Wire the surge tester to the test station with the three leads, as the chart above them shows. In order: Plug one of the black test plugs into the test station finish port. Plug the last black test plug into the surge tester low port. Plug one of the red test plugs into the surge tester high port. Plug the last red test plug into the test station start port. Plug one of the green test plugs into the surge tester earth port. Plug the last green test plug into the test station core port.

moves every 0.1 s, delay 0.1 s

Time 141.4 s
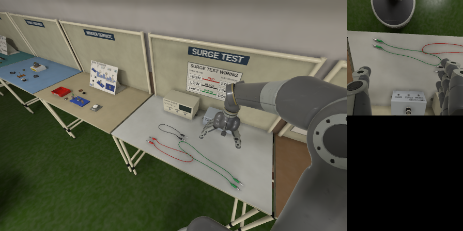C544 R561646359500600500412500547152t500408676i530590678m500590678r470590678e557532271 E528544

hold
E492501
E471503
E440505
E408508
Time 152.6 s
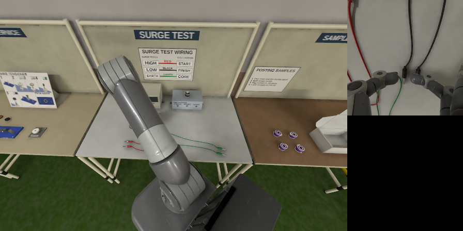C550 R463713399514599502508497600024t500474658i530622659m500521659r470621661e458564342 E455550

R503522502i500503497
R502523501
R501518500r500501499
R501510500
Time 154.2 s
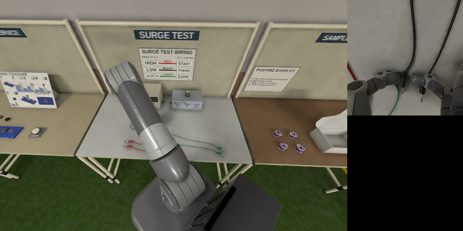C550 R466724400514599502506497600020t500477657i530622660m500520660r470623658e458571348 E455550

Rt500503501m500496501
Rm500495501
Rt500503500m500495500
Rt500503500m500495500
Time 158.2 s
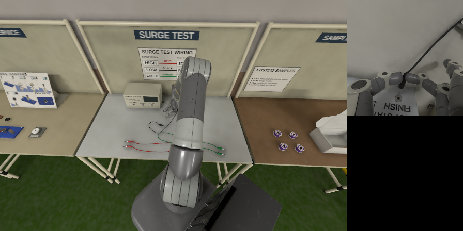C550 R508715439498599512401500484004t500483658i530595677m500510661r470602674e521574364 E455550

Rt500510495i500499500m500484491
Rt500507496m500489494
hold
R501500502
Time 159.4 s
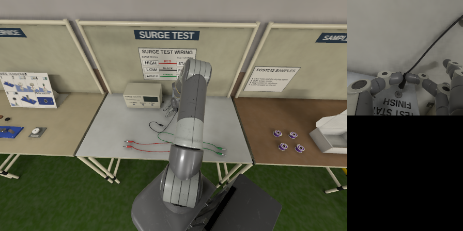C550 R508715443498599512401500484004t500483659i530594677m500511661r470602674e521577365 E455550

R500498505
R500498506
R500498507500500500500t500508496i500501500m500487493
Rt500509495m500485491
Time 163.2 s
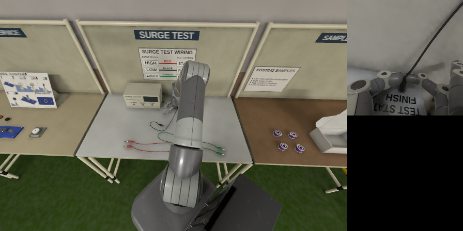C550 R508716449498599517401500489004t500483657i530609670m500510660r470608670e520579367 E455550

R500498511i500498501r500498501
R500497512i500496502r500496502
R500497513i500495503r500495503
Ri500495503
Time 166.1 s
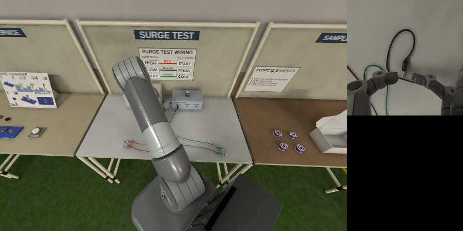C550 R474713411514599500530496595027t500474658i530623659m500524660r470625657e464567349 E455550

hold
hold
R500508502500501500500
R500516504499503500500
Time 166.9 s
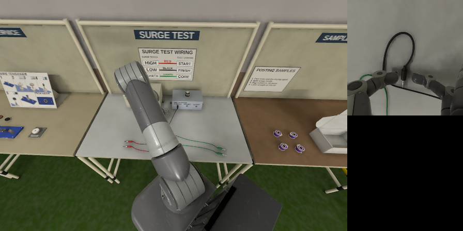C550 R474722412514599498532498595027t500474658i530623659m500524660r470625657e464575355 E455550

hold
R500501500
hold
hold
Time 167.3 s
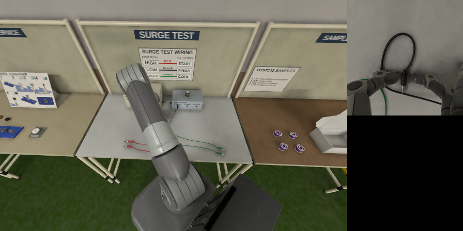C550 R474724412513599498532497595027t500474658i530623659m500524660r470625657e464576355 E455550

R501501500t500505500i500502498m500495500
hold
R500501500m500495500
R500501500t500503500m500495500
Rm500495500
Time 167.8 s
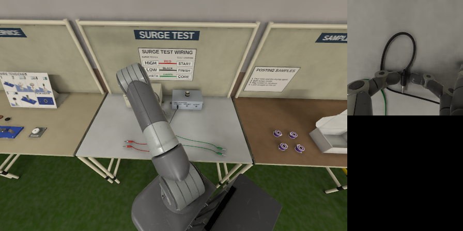C550 R474724412513599498532497595017t500479658i530622659m500519660r470625657e464576355 E455550

Rt500503500m500495500
Rt500503500m500495500
Rt500503500m500495500
Rt500501499i500502498m500496498r500499501
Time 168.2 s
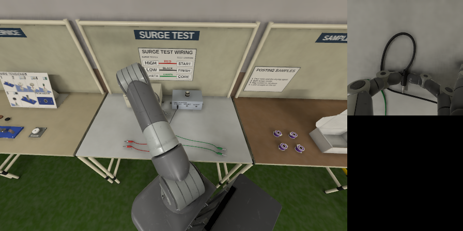C550 R474724413513599498532497595009t500481658i530622659m500514660r470625657e464576355 E455550

Rt500505497i500499501m500490494r500493506
Rt500509494i500495504m500484489
Rt500510494i500492506m500483489r500492506
Rt500511494i500491507m500483490r500492506
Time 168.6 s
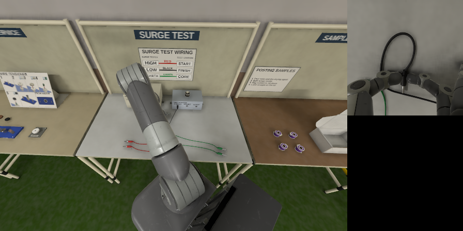C550 R474724413513599499532497595006t500482657i530621661m500512659r470619662e464576355 E455550

Rt500511495r500492506
Ri500492506r500492505
R500497499t500510495r500492505
R500492500i500492506r500492505
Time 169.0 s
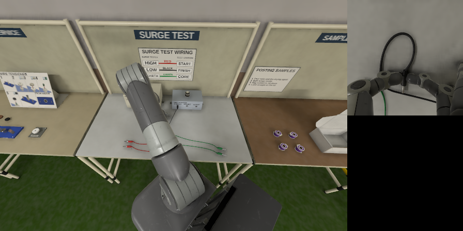C550 R474724413513599499533496594006t500483657i530617663m500512659r470609669e464575355 E455550

R499485501i500492506r500492505
R498478503499496500500i500492505r500492504
R495475507499487500500
R491477510499477500500i500497501r500496502
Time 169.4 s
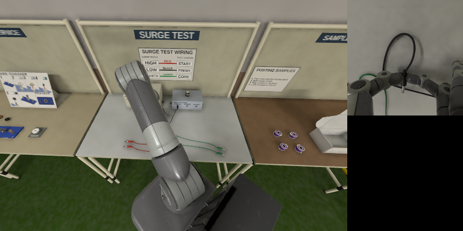C550 R474716414513599499527497596006t500483657i530606671m500512659r470599674e466570352 E455550

R484483512499468500500i500496502r500496501
R478489512499461500500i500495503r500497501
R474495509499459500500i500494503
R472498507499459500500
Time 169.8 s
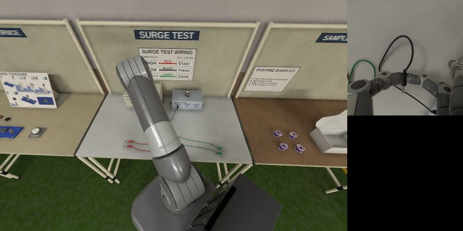C550 R466710419512599505475499597006t500483657i530601674m500512659r470594676e469567351 E455550

R473500509500459500500
R475502514500459500500i500497501
R483505520499459500500
R491507526499460500500
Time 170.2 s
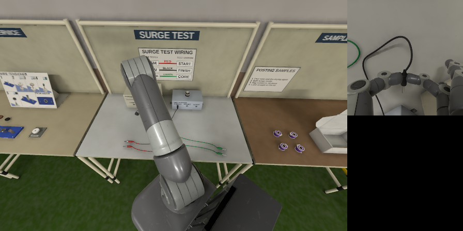C550 R454710424508599510422500562006t500483657i530596676m500512659r470595676e473570356 E455550

R497507528500462501500
R501507527500466501500
R502506523500476501500
R502506519500486500500
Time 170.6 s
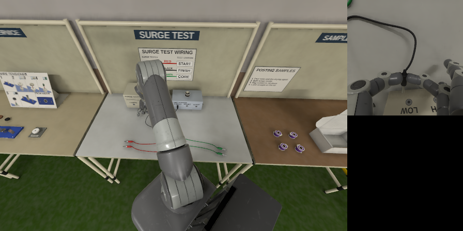C550 R453713436502599511401500512006t500483657i530595676m500512659r470595676e482578364 E455550

R501504513501494500500
R500502507
R500500503
hold
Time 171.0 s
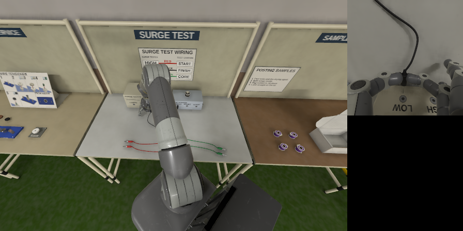C550 R453715441501599512400500503006t500483657i530595676m500512659r470595676e483581365 E455550

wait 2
R500500500
R500500502
R500500504500499500500
R501500505
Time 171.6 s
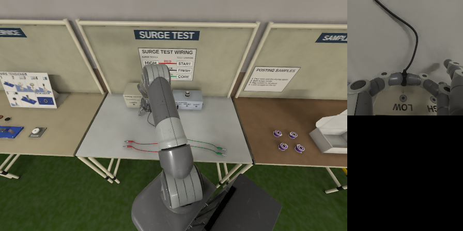C550 R453715442501599512400500503006t500483657i530595676m500512659r470595676e483581366 E455550

R501500505500499501500
R500500505500498501500
R500500505
R500500506
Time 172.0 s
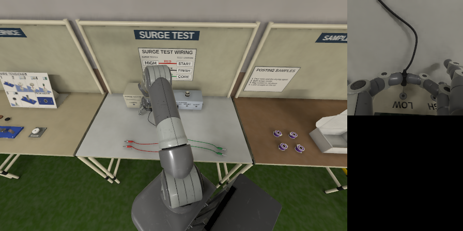C550 R453715444499599512400499500006t500483657i530595676m500512659r470595676e484583367 E455550

R500499506
R500500505
R500500505
R500500505
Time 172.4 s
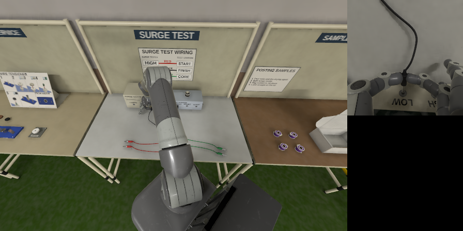C550 R453715447499599512400499500006t500483657i530595676m500512659r470595676e484585368 E455550

R500499505
R500499505500499500500
R500499505501498500500
R500500505501496500500
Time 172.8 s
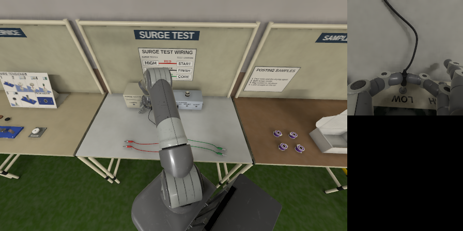C550 R453715449499599512400499500006t500483657i530595676m500512659r470595676e484586368 E455550

R500500506500494500500
hold
R499500503
hold
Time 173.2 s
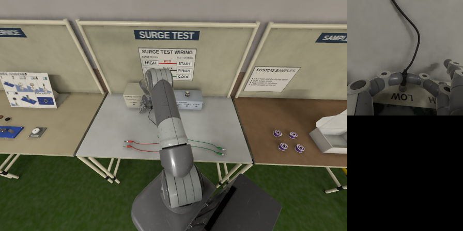C550 R453715450499599512400499494006t500483657i530595676m500512659r470595676e485587369 E455550

hold
Rt500508496i500499500m500487493
R500500500t500503499i500499500m500495498
Rt500499500i500501500m500501500
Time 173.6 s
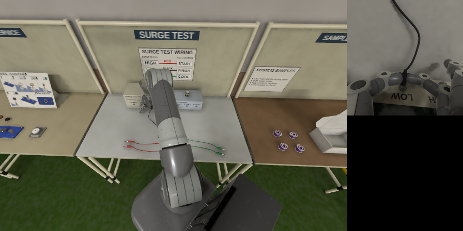C550 R453715451499599512400499494006t500483657i530595676m500512659r470595676e485587369 E455550

R501501499t500498500i500501500m500502500
R500502496501498500500t500496499m500502499
R500502491502497500500t500495500m500503499
R500503490503497500500t500495501i500514492m500505500r500514493
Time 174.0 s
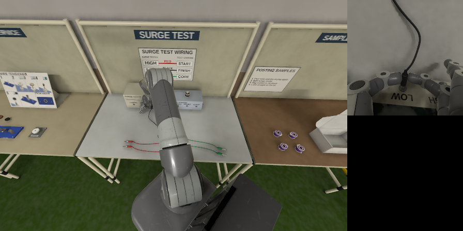C550 R454715449498599513400499492012t500480656i530596676m500515660r470595676e486585368 E455550

R499503491504496500500t500498501i500519489m500505500r500517491
Rt500500501i500519488m500503501r500517490
Ri500515489r500516489
R500500500i500511492r500513490
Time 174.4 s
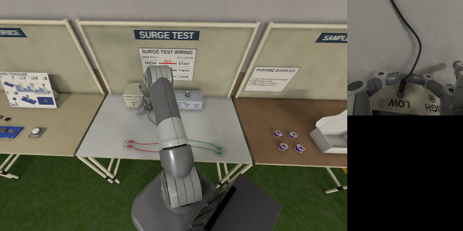C550 R453716447498598517401500488020t500477657i530615665m500520660r470612666e485583367 E455550

Ri500507494r500509493
Rt500505500i500504497m500496500r500505496
R500499500m500495500
R500499501m500495500
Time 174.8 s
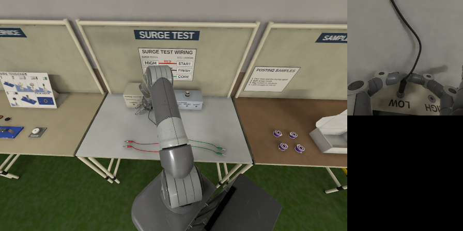C550 R453717446498598517401500488016t500480658i530625657m500519660r470625657e485583367 E455550

R500499501t500503500m500495500
Rt500503500m500495500
R500500501t500499500m500494500
Rt500498500m500494499
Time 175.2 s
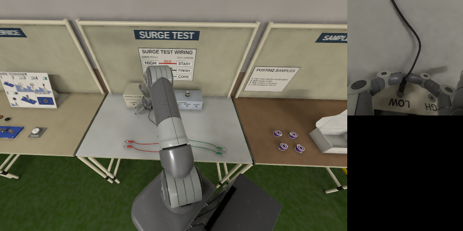C550 R453716447498598517401500488008t500483658i530625657m500514661r470625657e485583367 E455550

R500500501m500494499
R500500502m500494499
R501500504m500494499
R501500506t500502499m500497498
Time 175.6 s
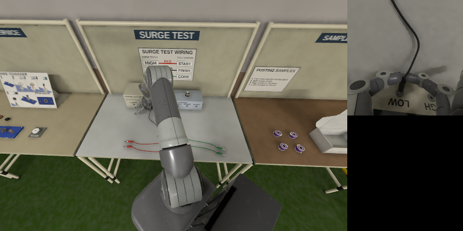C550 R453716447498599517401500488006t500481658i530625657m500510661r470625657e485583367 E455550

R501499508t500508497i500497502m500490493r500497502
R501499508t500513494i500494505m500482488r500494505
R500499508t500515492i500491507m500478485r500493506
R500499510i500493506r500492506
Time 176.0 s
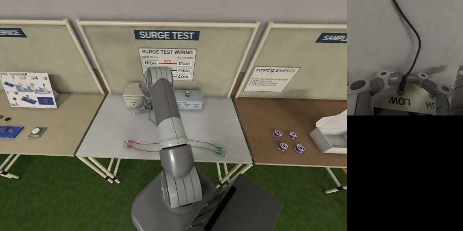C550 R453716449498599517401500489004t500482658i530617663m500510660r470621660e485585368 E455550

R500499511t500513493i500495503m500479486r500492506
R500498511i500498502r500492506
R500497510i500496502r500492505
R500498510i500493504r500492505
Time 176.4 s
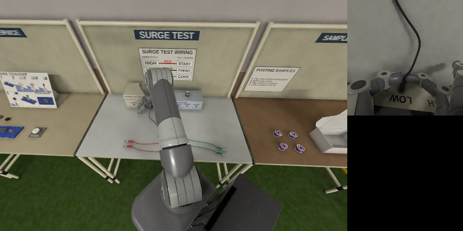C550 R453716451498599517401500489003t500483657i530610669m500509660r470611668e485587369 E455550

R500498511i500493504r500493504
R500497513i500493504r500492504
hold
Ri500496502r500494503
